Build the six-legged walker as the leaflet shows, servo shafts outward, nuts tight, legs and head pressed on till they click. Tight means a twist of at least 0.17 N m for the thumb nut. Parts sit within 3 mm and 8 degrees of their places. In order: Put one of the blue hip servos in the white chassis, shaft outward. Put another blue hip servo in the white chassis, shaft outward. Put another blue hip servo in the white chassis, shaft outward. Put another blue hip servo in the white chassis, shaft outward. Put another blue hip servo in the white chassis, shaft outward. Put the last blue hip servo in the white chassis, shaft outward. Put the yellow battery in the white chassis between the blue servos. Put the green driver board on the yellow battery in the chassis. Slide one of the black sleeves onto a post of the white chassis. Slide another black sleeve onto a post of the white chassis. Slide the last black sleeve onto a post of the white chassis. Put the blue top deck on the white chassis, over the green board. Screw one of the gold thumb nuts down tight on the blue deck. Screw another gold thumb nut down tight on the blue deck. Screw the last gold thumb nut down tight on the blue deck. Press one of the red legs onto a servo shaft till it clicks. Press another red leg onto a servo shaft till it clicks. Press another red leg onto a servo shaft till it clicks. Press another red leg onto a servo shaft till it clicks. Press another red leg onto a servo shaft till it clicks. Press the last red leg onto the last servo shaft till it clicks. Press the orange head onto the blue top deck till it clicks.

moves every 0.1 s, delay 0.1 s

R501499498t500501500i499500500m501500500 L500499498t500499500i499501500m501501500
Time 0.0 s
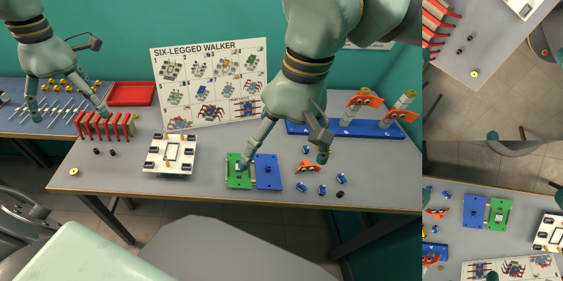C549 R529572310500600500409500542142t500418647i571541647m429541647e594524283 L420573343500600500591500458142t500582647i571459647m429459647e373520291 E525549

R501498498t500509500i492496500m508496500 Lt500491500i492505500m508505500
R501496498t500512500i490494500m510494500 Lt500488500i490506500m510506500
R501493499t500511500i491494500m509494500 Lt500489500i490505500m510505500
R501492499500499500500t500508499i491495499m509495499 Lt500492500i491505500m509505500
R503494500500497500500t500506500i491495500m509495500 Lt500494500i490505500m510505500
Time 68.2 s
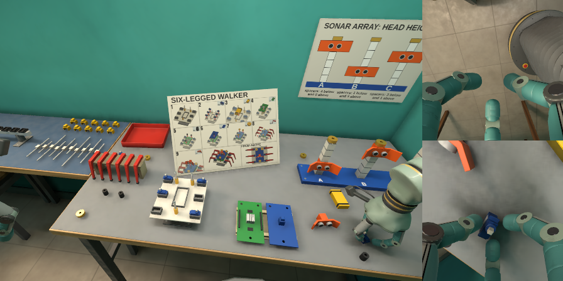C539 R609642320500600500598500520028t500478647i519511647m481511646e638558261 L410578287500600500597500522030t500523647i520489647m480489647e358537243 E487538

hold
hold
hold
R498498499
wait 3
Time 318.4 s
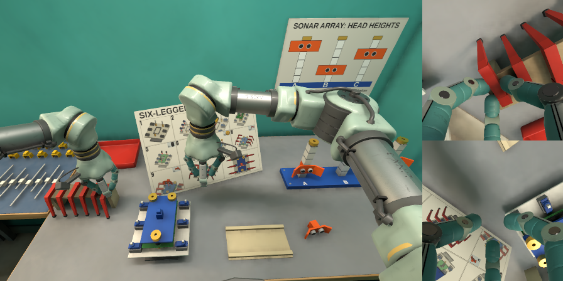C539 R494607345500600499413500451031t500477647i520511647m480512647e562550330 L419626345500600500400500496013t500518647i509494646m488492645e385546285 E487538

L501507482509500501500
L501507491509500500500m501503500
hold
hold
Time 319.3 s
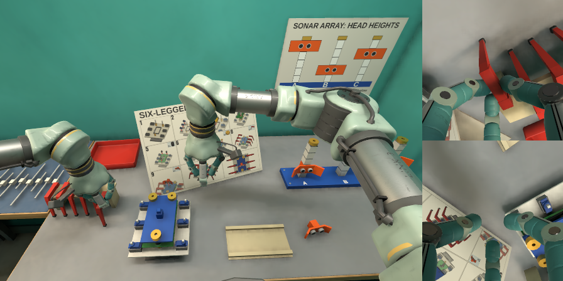C539 R494606346500600499413500451031t500477647i520511647m480512647e563549330 L419628341500600510400500496010t500518646i507494645m490493645e380547280 E487538

R534476483500499500500 L504490495499507501500i491511493m509509494
R551478475 L509486492499515502500m507508494
R561482470500498500500 L514485489500524503500t500486494i488509492m510506494
R567486468500498500500 L520487485499534504500
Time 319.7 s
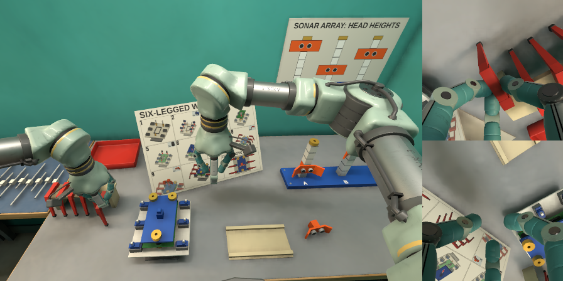C539 R505599340500600500413500450031t500477647i520511647m480512647e577546327 L420625339499600509400499506007t500517646i506495645m492495643e380544280 E487538

R568487467500498500500 L524488482499541505500
R568488467500498500500 L525490481498545505500
R567489468500498500500 L524492481498544505500
R566489468500498500500 L521494483498541504500
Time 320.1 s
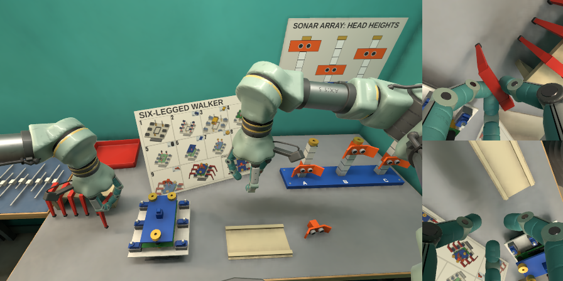C539 R527595330500600500415500448031t500477647i520511647m480512647e598544317 L427622334498600509413494549007t500517647i505494645m493494643e382540281 E487538

R562490469499498499500 L520495483498538504500
R551491474499498499500 L522496482498541504500e513487509
R538493480 L524497479497546505500
R522495488 L525498479497549505500
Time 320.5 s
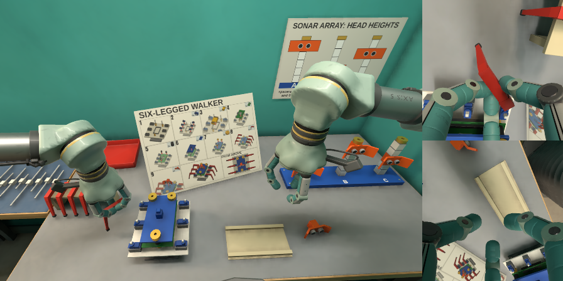C539 R546593321500600500416500446031t500477647i520511647m480512647e615544303 L434621328496600507445492583007t500517647i505494645m493494643e385536284 E487538

L523501480497546504500i489511491m508508494
R502498498500500500500 L518504485497534503500
L511506490498522502500
L505505495
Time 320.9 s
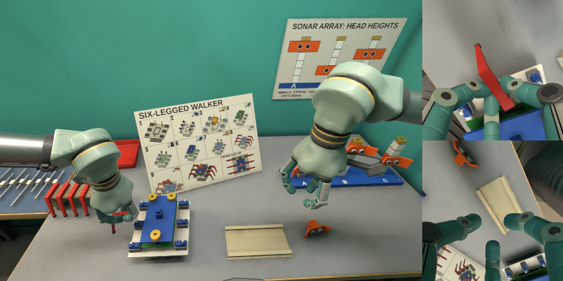C539 R550592319500600500416500446031t500477647i520511647m480512647e617544301 L441622323495600506490493599007t500517647i505494644m493495643e389534287 E487538

hold
L500500498
hold
hold
hold
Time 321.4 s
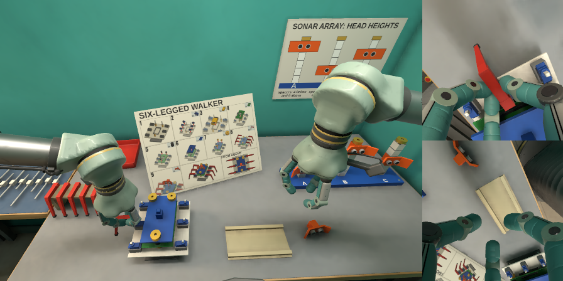C539 R550592319500600500416500446031t500477647i520511647m480512647e617544301 L442623322495600506496494600007t500517647i505494644m493495643e390534287 E487538

hold
hold
R498498499 L498499499
Lt500486493i490511492
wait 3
L500500498502502499500
L501502498506504498500
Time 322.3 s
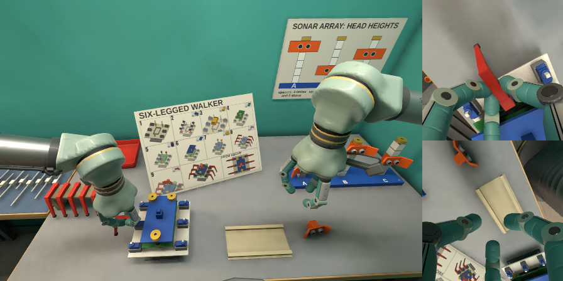C539 R550592319500600500416500446031t500477647i520511647m480512647e617544301 L442623322495600506496494600007t500517647i505494644m493495643e390534287 E487538

L501505497507505498500
L500506498
L500507498
L500507499
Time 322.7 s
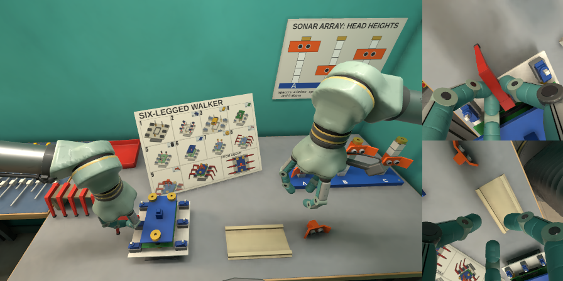C539 R550592319500600500416500446031t500477647i520511647m480512647e617544301 L443625322497599512500488599007t500517647i505494644m493495643e388536286 E487538

L500506499
Li491512493
hold
hold
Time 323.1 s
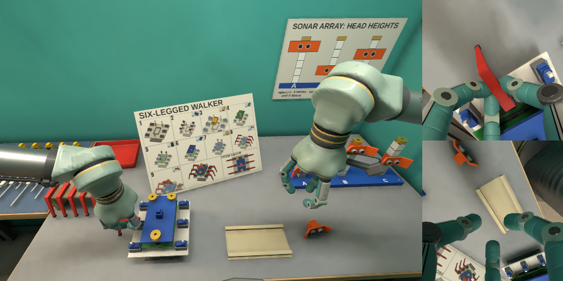C539 R550592319500600500416500446031t500477647i520511647m480512647e617544301 L443626322497599513500487599007t500517647i506495645m493495643e388537286 E487538

hold
Lt500491496i494507495m505504497
Lt500498499i499501499m501501499
Lt500501500i501499500m499499500
Lt500502500i502499500m498499500
Lt500503500i503499500m497499500
Lt500504500i504499500m496498500
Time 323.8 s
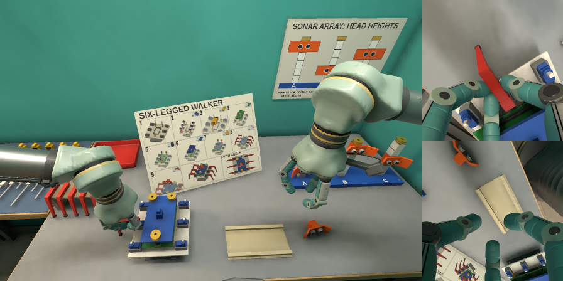C539 R550592319500600500416500446031t500477647i520511647m480512647e617544301 L443627322497599512500488599011t500520647i507493645m492493643e388537287 E487538

Li504499500
Lt500500499i507497501m497499501
L499497498i507497501m496498502
L499491499t500498500m495498503
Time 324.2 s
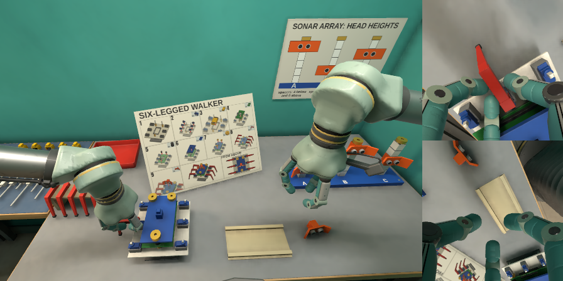C539 R550592319500600500416500446031t500477647i520511647m480512647e617544301 L443627322497599512500488599019t500522647i513491645m488492644e388537286 E487538

L499485499i504499501m495498502
L500481499
L500483498m498499501
L500488498
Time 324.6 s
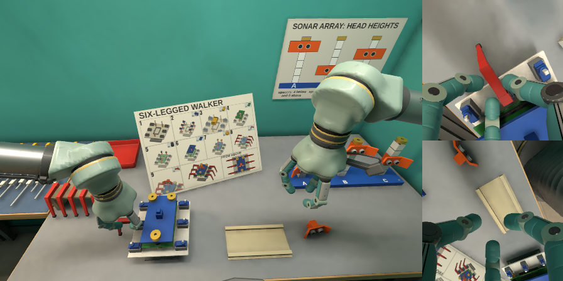C539 R550592319500600500416500446031t500477647i520511647m480512647e617544301 L443623322497599512500488599025t500521647i517490646m483490646e388534285 E487538

hold
hold
L499499499
hold
Lt500497500i499501500m502502500
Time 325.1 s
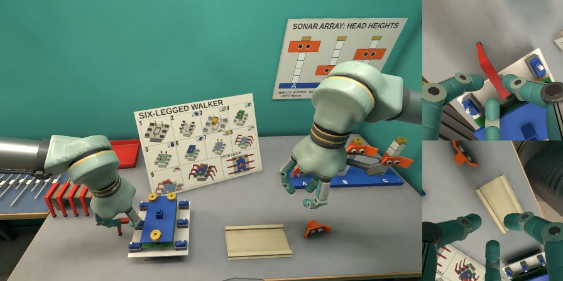C539 R550592319500600500416500446031t500477647i520511647m480512647e617544301 L443621322497599512500488599025t500521647i517490646m482489647e387533285 E487538

L501499500499505500500t500494500i496502500m504503500
L503499501497512500500m504503500
L506500502495518500500t500494500i496502500m505503500
L507500502494521500500t500495500i496503500m505503500
L508500503494523500500t500495500i496503500m505503500
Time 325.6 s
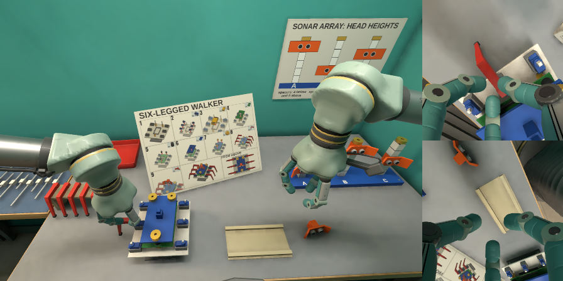C539 R550592319500600500416500446031t500477647i520511647m480512647e617544301 L444621322498600509513491599014t500514647i514492646m487493647e389533286 E487538

L507499503494523500500t500494500i496503500m505503500
L507499502495522500500t500494500i496502500m505503500e512497508
L506499502495520499500t500494500i496502500m505503500e511498507
L504502501497514499500i496502500m505503500
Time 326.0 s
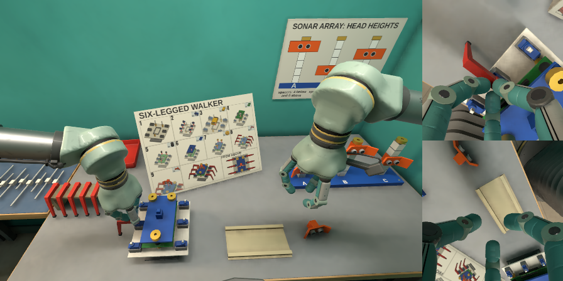C539 R550592319500600500416500446031t500477647i520511647m480512647e617544301 L446621323499600503538498592002t500507647i509495647m492495647e393532289 E487538

L502505501498508499500i495503500
L500508499t500496498i497502499m504503498
L499510499t500495497i496503497m506504496
L498512499i495503497m507504496
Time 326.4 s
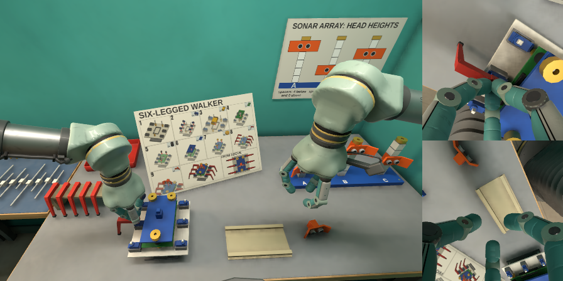C539 R550592319500600500416500446031t500477647i520511647m480512647e617544302 L447622324501600500547500588000t500506648i508495648m494496648e393532290 E487538

L498515499t500488494i487508492m515509491
L498515499t500485491i482510488m519512487
hold
Lt500489495i488508493m513509493
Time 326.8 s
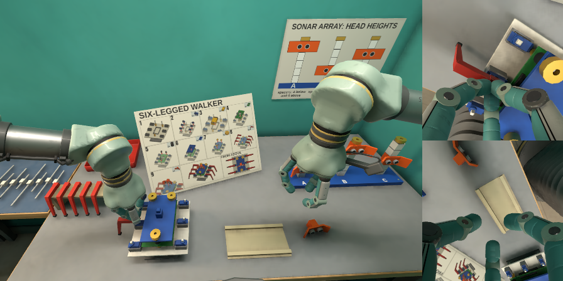C538 R549592320500600500416500446031t500477647i520511647m480512647e616544303 L448622325501600501547499588000t500505646i507495647m495495646e393533291 E487538

Lt500492497i493505496m509507496
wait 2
L497506498t500494497m508506496
L497500498t500502499i500502498m501502498
L496494499t500513500i508497500m491497500
L494489501500502501500t500517500i512494500m487494500
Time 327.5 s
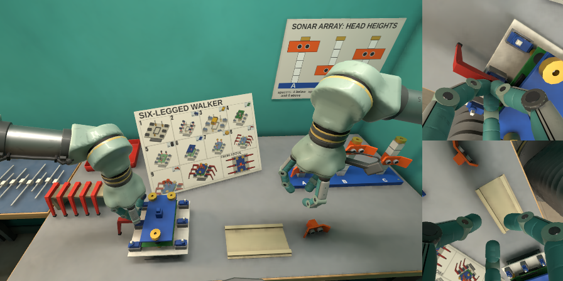C539 R549592320500600500416500446031t500477647i520511647m480512647e616544302 L447622324501600500547500588000t500506647i508495646m494495647e393533290 E487538

L484483508500511500500t500514500
L472480516501521500500
L456483527500532500500
R499499498 L445487535500540500500
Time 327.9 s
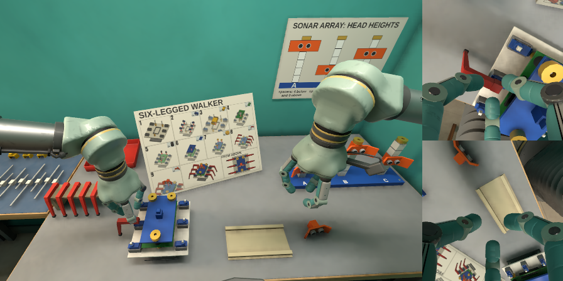C539 R550592319500600500416500446031t500477647i520511647m480512647e617544301 L442617327500600500559500581027t500521647i519489647m482489647e391529286 E487538

L439491540500544500500
L437493542501546500500
L438495540501546500500
L443496537501544500500
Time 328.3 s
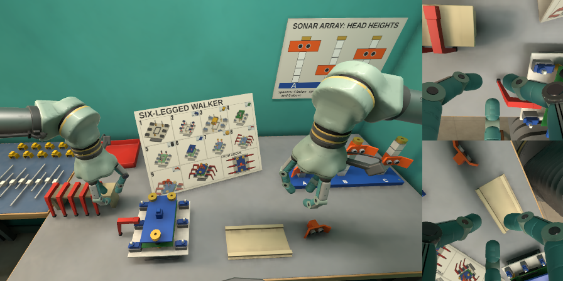C539 R550592319500600500416500446031t500477647i520511647m480512647e617544301 L423615341501600500590500544028t500522647i519489647m482489647e388531284 E487538

L454499529500535500500
L467503520500525500500
L482503511501514501500
L492502504501507501500
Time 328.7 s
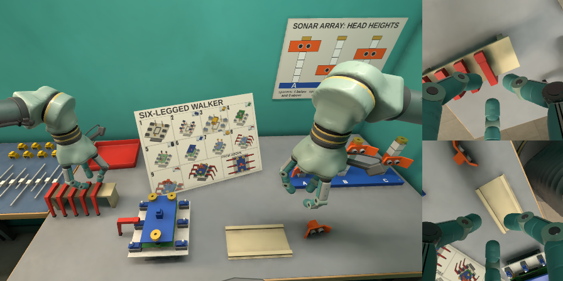C539 R550592319500600500416500446031t500477647i520511647m480512647e617544301 L408615351501600499600499507028t500522647i519489647m482489647e389534286 E487538

hold
hold
hold
hold
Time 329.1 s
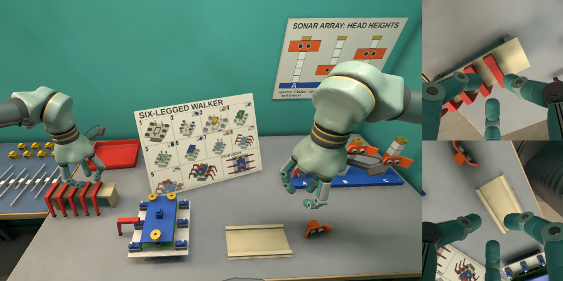C539 R550592319500600500416500446031t500477647i520511647m480512647e617544301 L407615351500600500600500504028t500522647i519489647m482489647e389534286 E487538

L500512499
L500524499
L500531499
L500527499
L500517499
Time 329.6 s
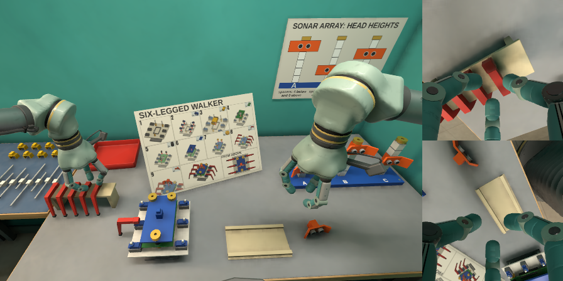C539 R550592319500600500416500446031t500477647i520511647m480512647e617544301 L407623352500600500600500504028t500522647i519489647m482489647e389540288 E487538

hold
hold
hold
hold
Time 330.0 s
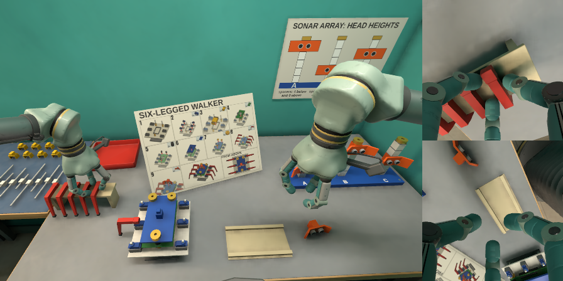C539 R550592319500600500416500446031t500477647i520511647m480512647e617544301 L407626352500600500600500504028t500522647i519489647m482489647e389541288 E487538

hold
Lt500495500i495503500m505503500
hold
Lt500495500m505503500
Lt500495500i495503500m505503500
Lt500500499i499501500m505503500
